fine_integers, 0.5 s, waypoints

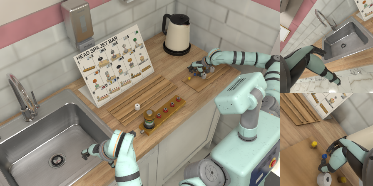R 555 -330 22, 0 1 -100, 99 12 0, 16, tips 14 19 90, 14 59 91, 5 37 62. L 356 477 272, 0 1 -100, -91 -42 -1, 81, tips 13 10 103, 18 -89 104, 3 -90 105. Base. Camera -89 690 1118, 50 -46 -73, -68 -73 -1
55496,-32951,2189,-20802,-23440,-70,1629,1355,1892,9022,1408,5891,9092,531,3669,6236,35639,47746,27232,-26395,16886,4,8060,1271,1031,10332,1783,-8903,10426,342,-8952,10525,0,0,0

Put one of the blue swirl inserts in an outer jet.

55423,-33007,1874,-20811,-23437,-92,681,1435,2511,9026,1476,5215,9193,532,3689,6186,35605,47763,27237,-26397,16886,-5,8060,1268,1030,10332,1784,-8903,10426,342,-8952,10525,9,4,0
